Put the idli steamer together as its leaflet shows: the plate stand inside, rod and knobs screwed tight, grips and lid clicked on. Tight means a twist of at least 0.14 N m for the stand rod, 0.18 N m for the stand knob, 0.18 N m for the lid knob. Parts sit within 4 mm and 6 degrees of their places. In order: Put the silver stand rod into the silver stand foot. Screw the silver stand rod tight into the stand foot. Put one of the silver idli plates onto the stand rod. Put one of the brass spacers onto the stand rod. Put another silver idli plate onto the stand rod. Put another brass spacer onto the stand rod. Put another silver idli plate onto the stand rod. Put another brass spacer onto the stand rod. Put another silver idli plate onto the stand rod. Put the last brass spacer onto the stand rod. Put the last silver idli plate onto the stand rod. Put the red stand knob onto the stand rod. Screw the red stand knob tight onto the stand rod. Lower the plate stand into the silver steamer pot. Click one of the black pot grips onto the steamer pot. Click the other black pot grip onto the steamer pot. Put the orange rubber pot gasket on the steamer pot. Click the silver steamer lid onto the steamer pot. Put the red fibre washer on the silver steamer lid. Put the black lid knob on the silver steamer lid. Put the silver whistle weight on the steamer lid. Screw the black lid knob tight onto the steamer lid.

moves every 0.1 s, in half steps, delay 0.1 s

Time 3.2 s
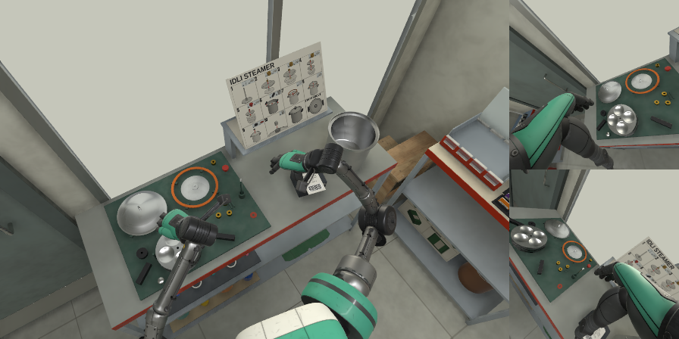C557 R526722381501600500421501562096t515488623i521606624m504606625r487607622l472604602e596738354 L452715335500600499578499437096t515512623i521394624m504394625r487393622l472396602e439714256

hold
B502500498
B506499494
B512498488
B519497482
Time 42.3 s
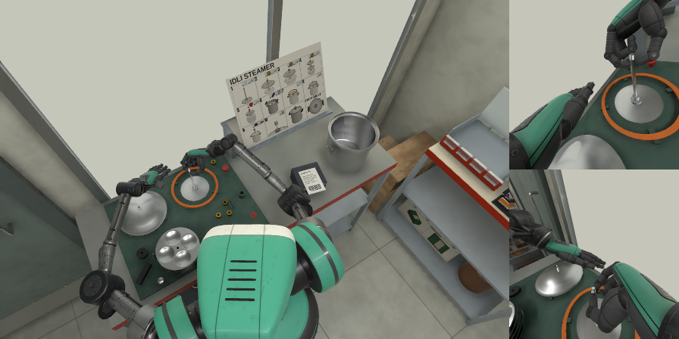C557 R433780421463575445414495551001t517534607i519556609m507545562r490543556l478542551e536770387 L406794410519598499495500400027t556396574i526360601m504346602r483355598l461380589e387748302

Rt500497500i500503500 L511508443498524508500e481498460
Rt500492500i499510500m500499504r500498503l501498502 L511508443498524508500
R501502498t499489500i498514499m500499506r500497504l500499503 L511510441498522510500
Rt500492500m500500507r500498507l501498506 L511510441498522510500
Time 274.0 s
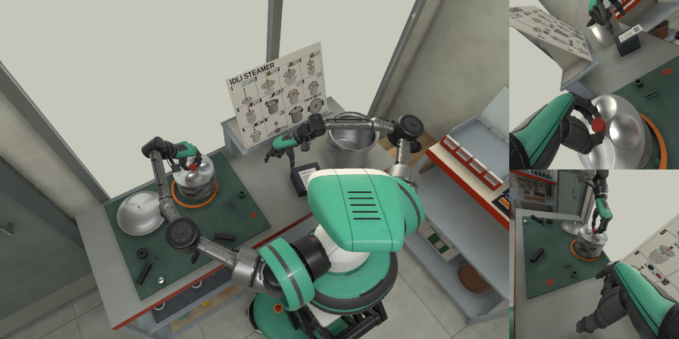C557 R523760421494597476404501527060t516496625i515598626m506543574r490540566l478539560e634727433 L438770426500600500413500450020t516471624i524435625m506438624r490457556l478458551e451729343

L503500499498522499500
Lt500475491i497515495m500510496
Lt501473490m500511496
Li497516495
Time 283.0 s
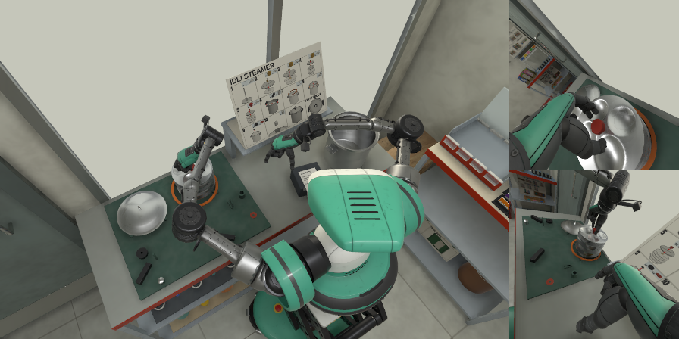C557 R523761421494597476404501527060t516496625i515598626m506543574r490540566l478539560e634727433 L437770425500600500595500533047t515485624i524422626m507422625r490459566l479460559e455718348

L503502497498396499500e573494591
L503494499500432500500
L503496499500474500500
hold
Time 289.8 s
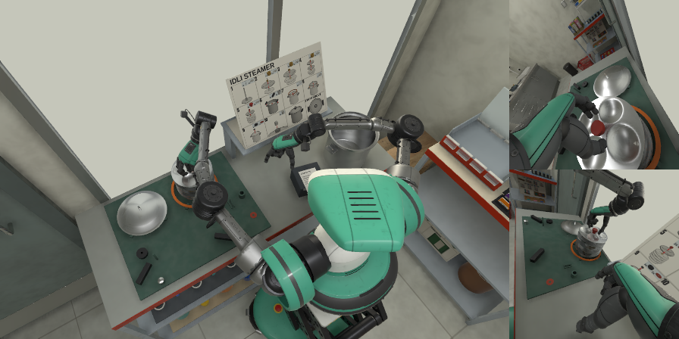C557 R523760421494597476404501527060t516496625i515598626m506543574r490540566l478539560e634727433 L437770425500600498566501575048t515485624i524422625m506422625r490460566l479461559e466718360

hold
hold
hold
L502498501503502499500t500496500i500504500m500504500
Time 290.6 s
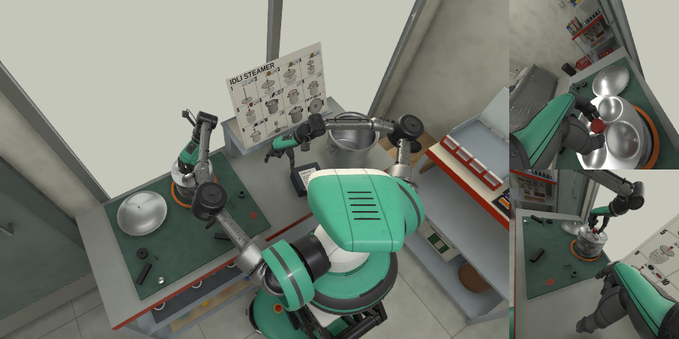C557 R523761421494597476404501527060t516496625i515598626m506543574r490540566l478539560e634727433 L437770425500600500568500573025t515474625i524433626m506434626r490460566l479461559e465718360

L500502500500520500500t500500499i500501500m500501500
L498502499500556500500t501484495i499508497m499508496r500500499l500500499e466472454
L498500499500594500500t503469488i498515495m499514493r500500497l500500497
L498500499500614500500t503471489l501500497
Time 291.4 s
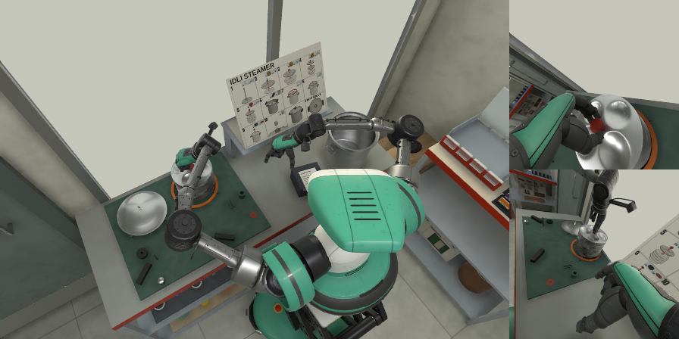C557 R523760421494597476404500527060t516496625i515598626m506543574r490540566l478539560e634727433 L437771425500600499590499457020t515470623i524435625m506436625r490460561l479460555e448713330

L500500500501616498500t503468487i497517494m499516493l500500498
L500500500503608499500t503471489i497516495m501514494r500499497l500499498
L500500500503598499500t502474490i498514495m500513494l500499498
L500500500501592498500t502478492i498512496m500511495l500499498e494522489
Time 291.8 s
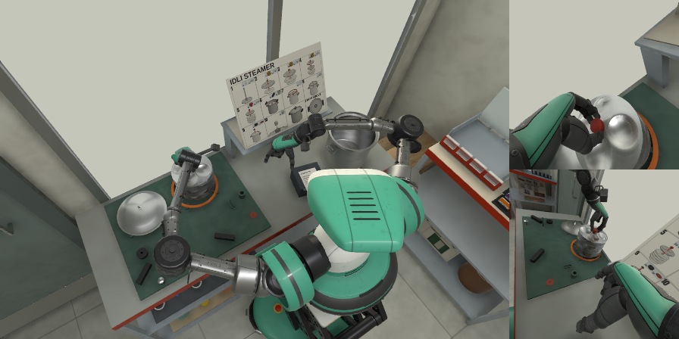C557 R523760421494597476404501527060t516496625i515598626m506543574r490540566l478539560e634727433 L437771425500600499540499408020t515471624i524435625m506436625r491459558l479460553e444717318

L500500500500590500500t501480493i498511496m500510496r499499499
L498500499502592501500t501478492i498512496r499499499l500499499
L498500499500598500500t502476491i498513496m500511495e504550550
L498500499500606500500t502474490i498514495m500513494r500499499
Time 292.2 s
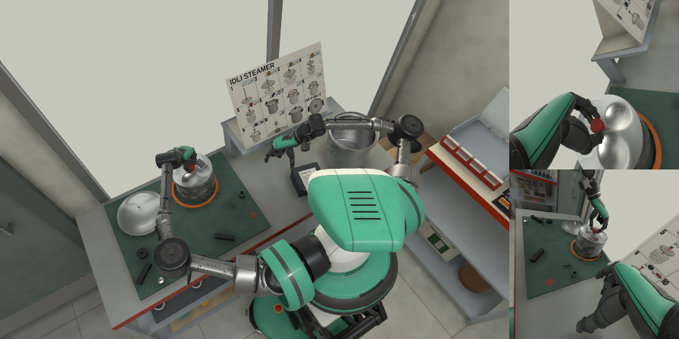C557 R523761421494597476404500527060t516496625i515598626m506543574r490540566l478539560e634727433 L437771425500600499465499406021t515471624i524435625m506436625r490458557l478458551e444726322

L498502499501604498500t502473490i498515495
L500500500500594500500t502472489m500514494
L500500500499582502500
L500500500499556502500
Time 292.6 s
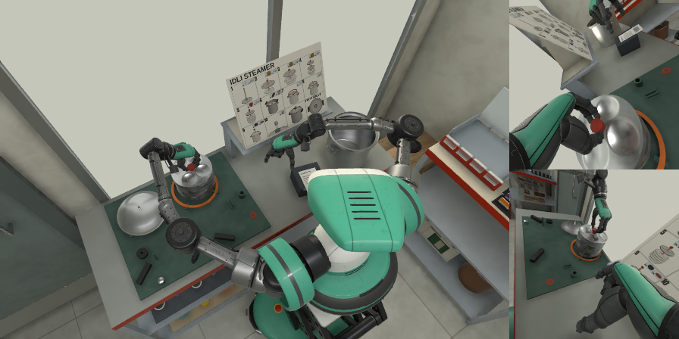C557 R523760421494597476404501527060t516496625i515598626m506543574r490540566l478539560e634727433 L437771425501600500414501450020t516471623i524435625m506436625r490457556l478458551e451729343

hold
L499500497497504501500t501473490m500513495
hold
hold
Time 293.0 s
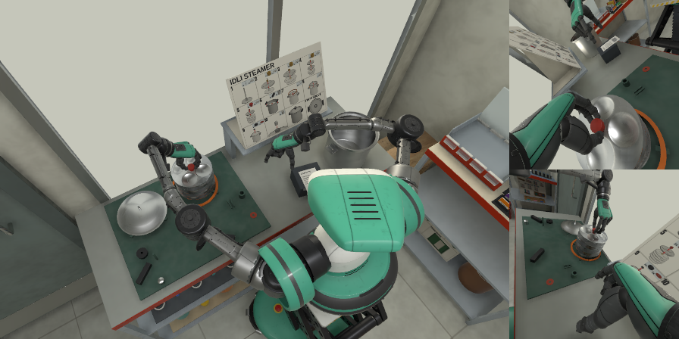C557 R523760421494597476404501527060t516496625i515598626m506543574r490540566l478539560e634727433 L437771425501600500409501459020t515471624i524435625m506435625r490457556l478458551e454729348

Lt501478492i498512496m499511495
L500498500500494500500t500490498i499505499m500505499
L498498499500466500500t500501500i500499500m500499500
L498498499500436500500e454500409
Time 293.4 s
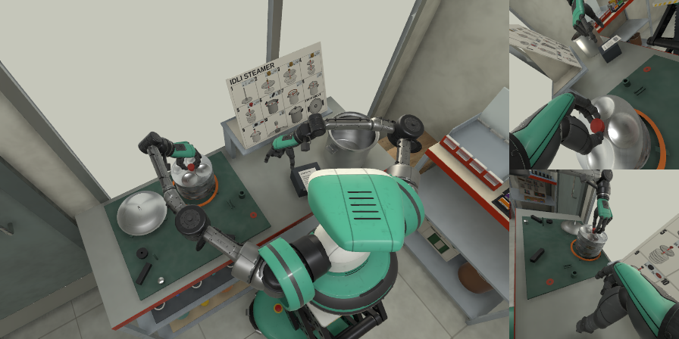C557 R523761421494597476404501527060t516496625i515598626m506543574r490540566l478539560e634727433 L437770425500600499413500450023t514472624i524434625m507435625r490457556l478458551e451729344

L497498497500416500500t500501500i500498500m500498500
L499500497500404500500t501502500i500498500m500499500
L501498498502398501500t501505500i500496500m500497500r500500501
L501498498502400501500t500510500i499490500m500490499r500502503l500500503e486476425
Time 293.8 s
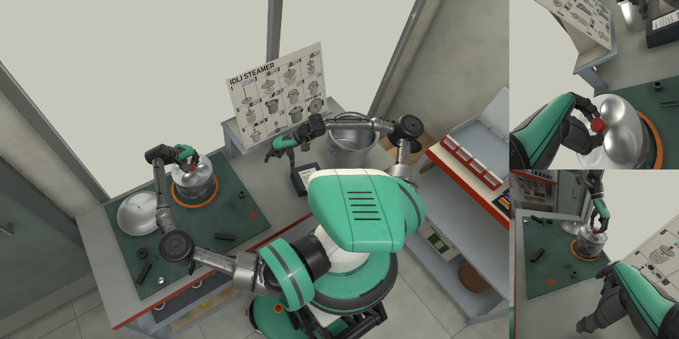C557 R523761421494597476404501527060t516496625i515598626m506543574r490540566l478539560e634727433 L437771425500600498463498407029t515475624i525430625m507431626r490457556l478458551e444728323

L503498499503404499500t500510500i499488500m500489499r500502506l500501503
L502498501503406499500i499494500m500493500r500501504l501502506
L502496501502406501500i500499500l500501503
L502498501500402500500r500500502l500500503
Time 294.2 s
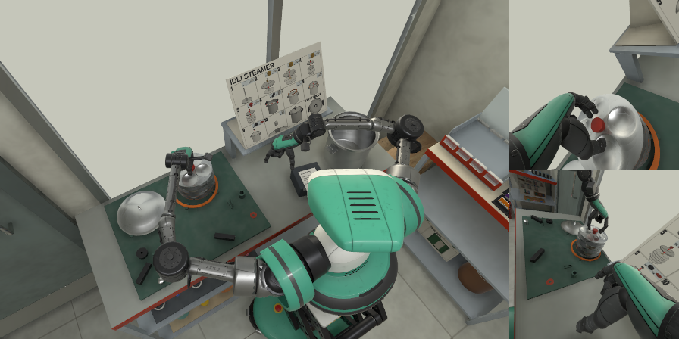C557 R523760421494597476404501527060t516496625i515598626m506543574r490540566l478539560e634727433 L437771425501600499523499403048t515484624i524420625m507421625r490459561l479460556e443724316

L502500501500396500500l500500502e511474544
L499498502499392502500r500500502
L499498502499392502500r500500502
L500500500497392501500t500500501r500500502l500501501e530486588
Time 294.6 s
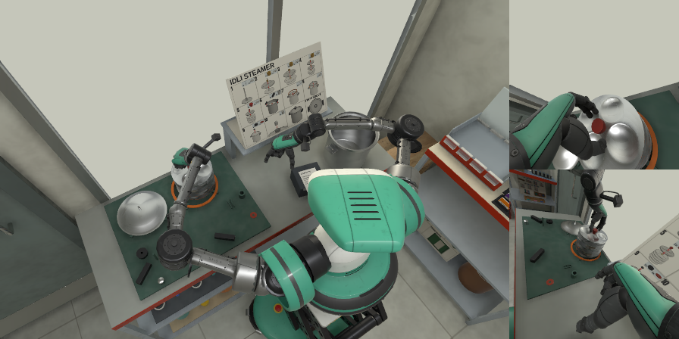C557 R523760421494597476404501527060t516496625i515598626m506543574r490540566l478539560e634727433 L437771425501600500589499454048t515485624i524421625m507421625r490459564l478460558e446719328

L500498500497392501500r500500502
L500498500497392501500e545496593
L503498499498392499500l501500501
L503500499498390499500e562508594
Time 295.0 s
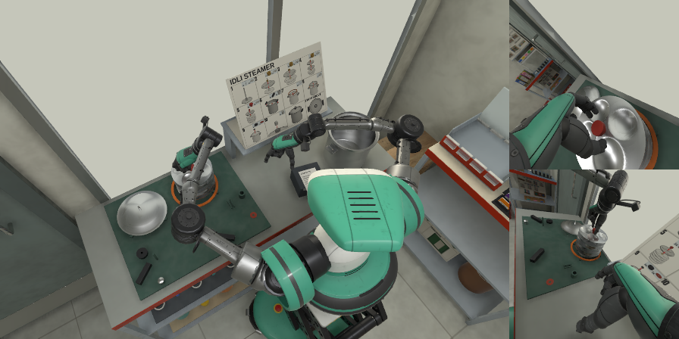C557 R523761421494597476404501527060t516496625i515598626m506543574r490540566l478539560e634727433 L436770425500600501598500521048t515485625i524421625m507421625r490459566l478461559e452717342

L503502497496394498500e574498593
L503500497498428499500
L504496500500470500500
hold
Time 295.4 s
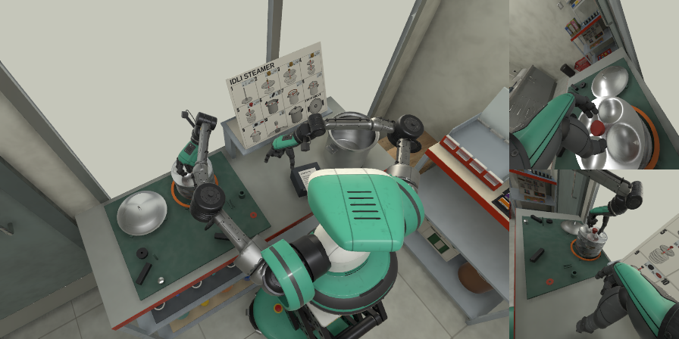C557 R523761421494597476404501527060t516496625i515598626m506543574r490540566l478539560e634727433 L437770425500600500567500574048t515485625i524421625m507421625r490459566l479461560e465718359

hold
hold
L500500500
Lt500498500i500502500m500502500
L502498501t500492500i500507500m500507500
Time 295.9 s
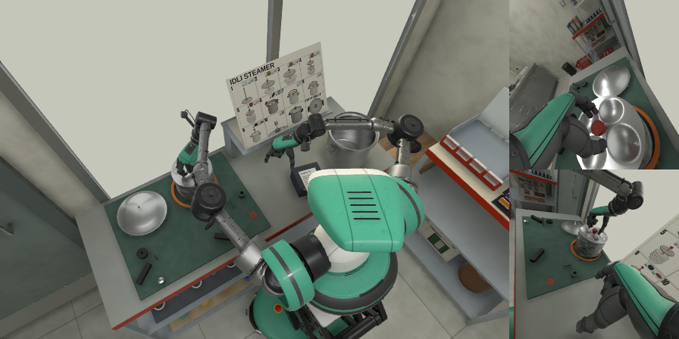C557 R523761421494597476404501527060t516496625i515598626m506543574r490540566l478539560e634727433 L437770425500600500567500574047t515485625i524422625m507422625r490459566l479461560e465718359

L503498503497502501500t500488500i500512500m500512500
Lt500488500i500512500m500512500
L502498501500502500500t500496499i500502500m500502500
Lt501484495i499506498m499506497r500500498l500500498
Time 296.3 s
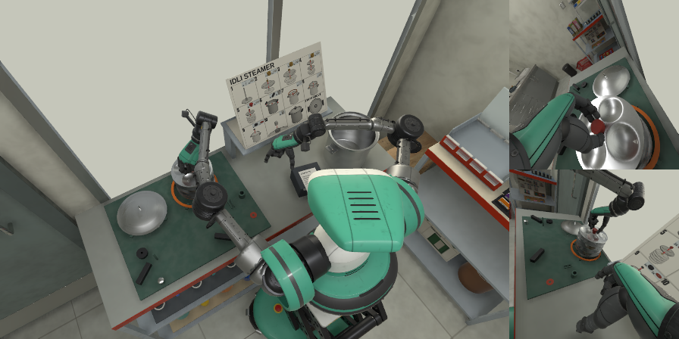C557 R523761421494597476404501527060t516496625i515598626m506543574r490540566l478539560e634727433 L437770425500600499568501574025t515474625i524434625m507434625r490459566l479461560e466718360

L499498497500502500500t503469488i498513495m499513494r500500497
Lt505458479i497520492m499519491l501500497
L499498497500502500500t505461480r500500497
L500498500500502500500t505460479i497521492m499520491r500500497l501500497
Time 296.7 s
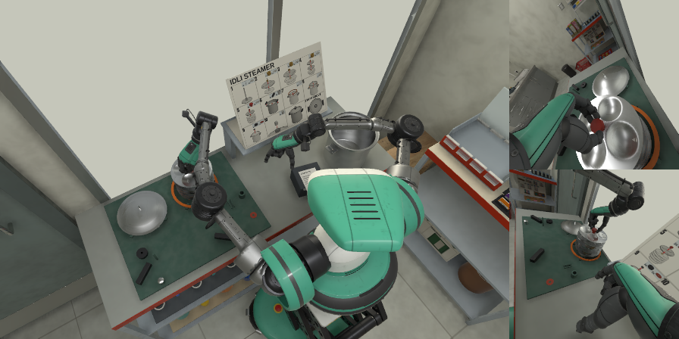C557 R523761421494597476404501527060t516496625i515598626m506543574r490540566l478539560e634727433 L437770425500600499569501573020t515470623i523434624m506435624r490459563l479461557e465718360

L500498500500502500500t505460480r500500497
L501506498500504500500t505461481i498521493r500500497l500500498e498496499
L501514498500508500500t504464482i498520493m501517492r500500497l500500498e494496493
L499516497500536500500t503466484i498518494m501515493l500500498e473490468
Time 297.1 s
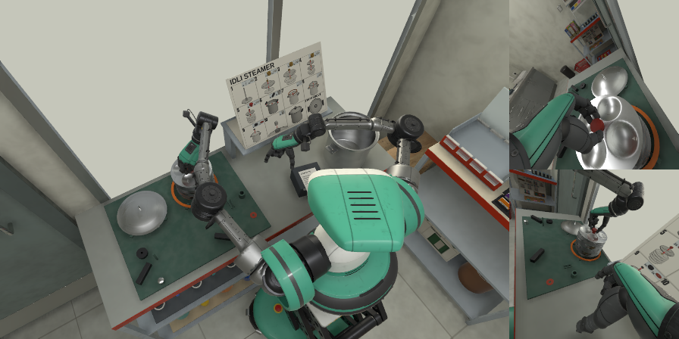C557 R523760421494597476404500527060t516496625i515598626m506543574r490540566l478539560e634727433 L437770425500600499571501571019t516469624i524435625m504436624r490460559l479461554e465718360

L496516498501574498500t502469487i497516495m501514495r500499498l500499498e449484439
L496516498499596497500t502471488i497515495m500513495e443478419
L496516498498602499500t502472489l500499499e446486416
L496516498498600499500t502473490i498514496m500512496r499499499l500499499e450496411
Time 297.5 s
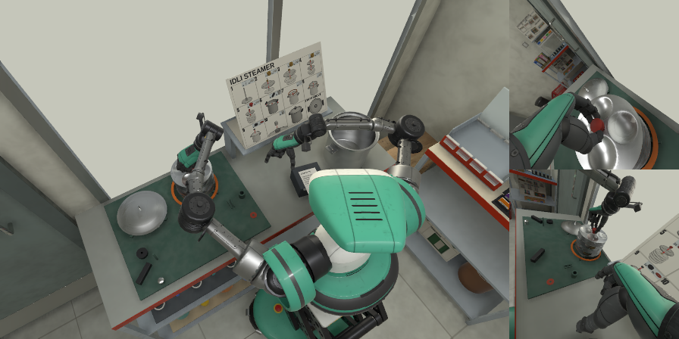C557 R523760421494597476404500527060t516496625i515598626m506543574r490540566l478539560e634727433 L437770425499600499599501516020t515470624i524435625m505435624r491459557l479460552e455713344

L496516498499600497500t502473489m500512495e456506409
L496516498499600497500t502471488i498515495m500513495r499499499l500499499e461512412
L496516498501598498500t502470488r500498499e469518420
L496516500500568500500t503468486i497516494m500514494
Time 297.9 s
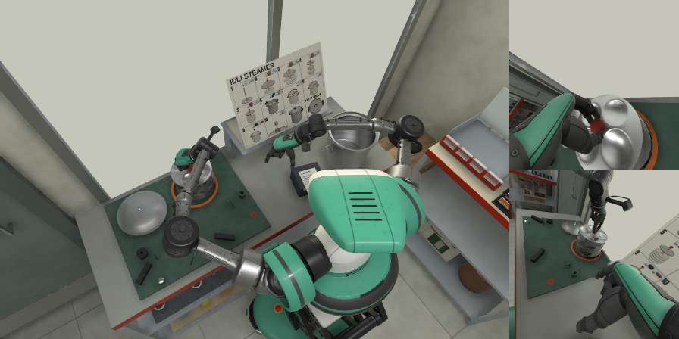C557 R523760421494597476404500527060t516496625i515598626m506543574r490540566l478539560e634727433 L437771425500600499585500447020t515470624i524435625m505435624r490458556l478458551e447714327

Lt503467485
hold
Lt502466484i497517494m500515494
Lt502465484i497518494
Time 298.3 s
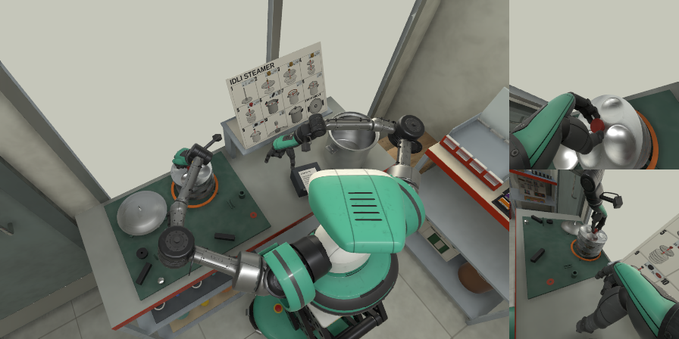C557 R523760421494597476404500527060t516496625i515598626m506543574r490540566l478539560e634727433 L437771425499600500578500437020t516470623i524435624m505436624r490457556l478458551e446715324

Lt502464484
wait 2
L498516499498530499500t502465484i498517494
L500516500498560499500
L501516498501572498500t502466485m500514494
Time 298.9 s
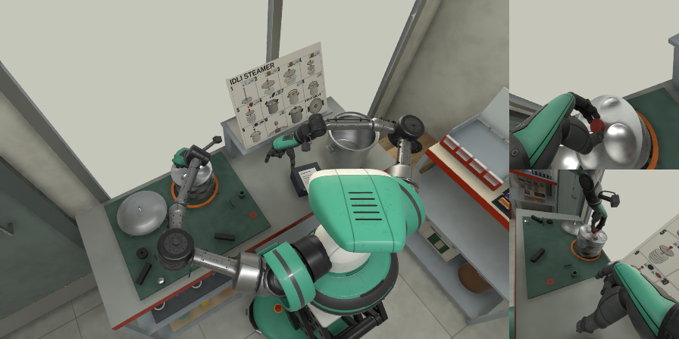C557 R523760421494597476404500527060t516496625i515598626m506543574r490540566l478539560e634727433 L437771425500600500563500423020t516470623i523435625m505436624r490457556l478458551e445716320

L499516497501572498500e491520472
L498516499498572499500e495516478
L500516500498568499500e496518494
L500516500501544498500t498466485i498519494
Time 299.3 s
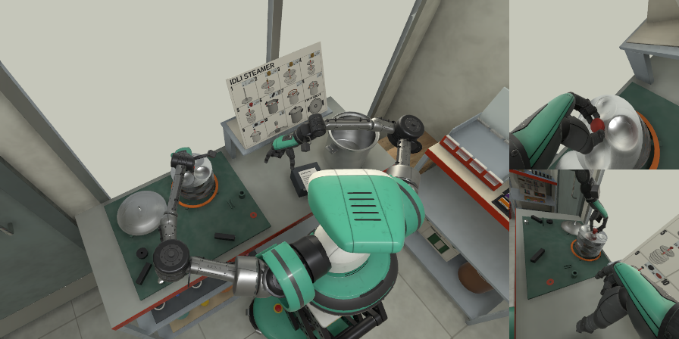C557 R523760421494597476404500527060t516496625i515598626m506543574r490540566l478539560e634727433 L437771424500600500518500402019t519470623i523434625m505436623r490457556l478458551e443720316

L500516500501518498500
hold
hold
L502516501t496467485m501513495
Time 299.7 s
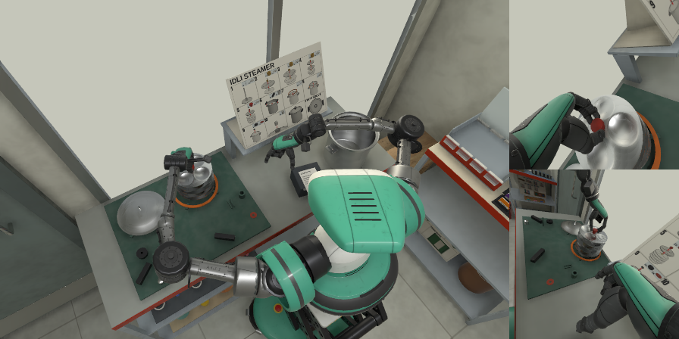C557 R523760421494597477404500527060t516496625i515598626m506543574r490540566l478539560e634727433 L437771424501600501511501401019t519470623i524434625m505436623r490457556l478458551e443720316

Lt495468486i497518494
L502516501498506499500i497517494m501512495
L502516501498524499500t495469487i498517494m500512495
L500516500498544499500t495470487
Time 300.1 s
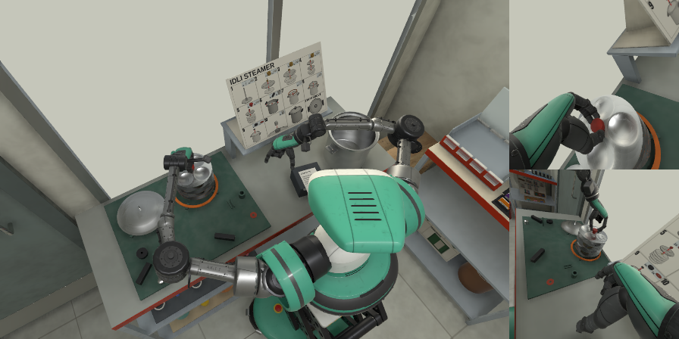C557 R523760421494597476404500527060t516496625i515598626m506543574r490540566l478539560e634727433 L437771424501600501505501400020t518470623i523434625m506436624r490457556l478458551e443721316

L500516500498554499500t494470487m500512496
L500516500498552499500
L501516498498534499500
L503516499
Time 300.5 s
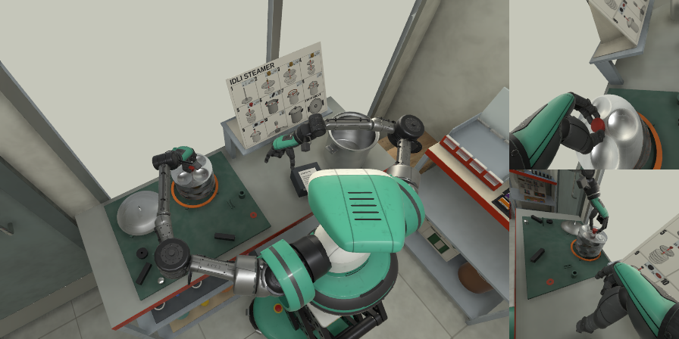C557 R523760421494597476404500527060t516496625i515598626m506543574r490540566l478539560e634727433 L437771425501600501475501403019t518470623i524434625m505437624r490457556l478458551e443724319

hold
Lt493470488m501511496
hold
hold
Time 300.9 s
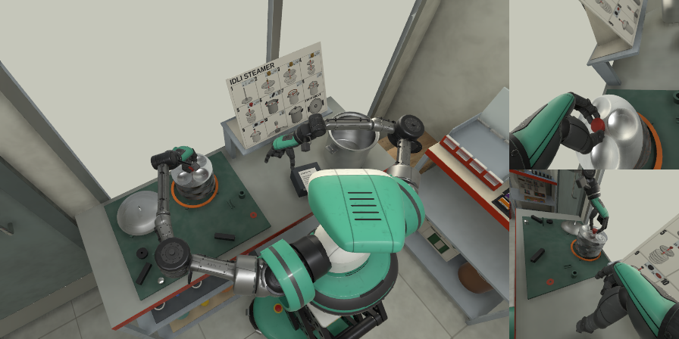C557 R523760421494597476404500527060t516496625i515598626m506543574r490540566l478539560e634727433 L437771425502600501473502404019t517470623i524434625m506436624r490457556l478458551e443724320

L501516498498526499500t492471488i498516495m500510496
L503516499498548499500
L500516500498556499500e510510546
L500516500498552499500
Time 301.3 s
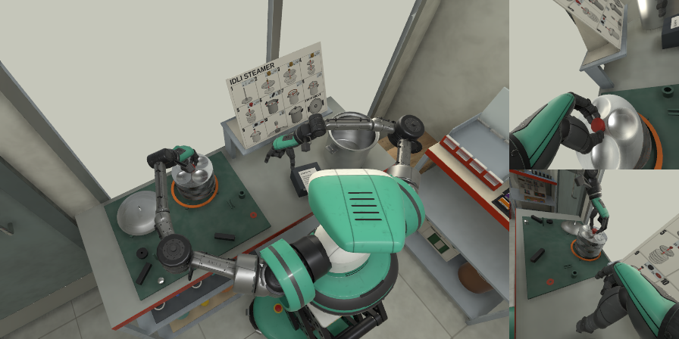C557 R523760421494597477404500527060t516496625i515598626m506543574r490540566l478539560e634727433 L437771425502600501454502411019t516470624i524434625m506436624r490457556l478458551e444726323

L498516499497534501500
hold
hold
L498508499t496478492i498513496m500507497
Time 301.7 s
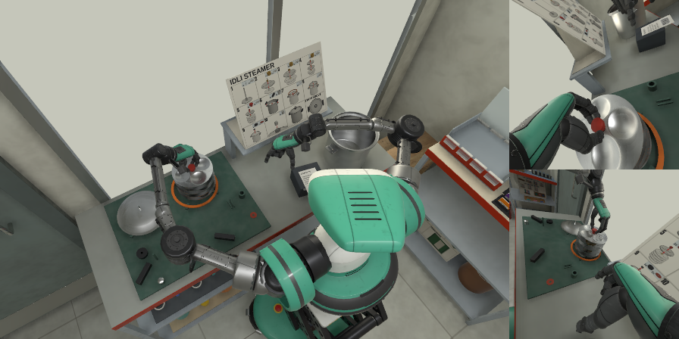C557 R523760421494597476404500527060t516496625i515598626m506543574r490540566l478539560e634727433 L437771425502600501438502421019t516470624i524434625m506436624r490457556l478458551e445726329

L497500501498502504500t498492498i499504499m500503499
Lt500501500i500499500m500499500
L498500499499500502500t500501500i500499500m500499500
Lt500501500i500498500m500498500
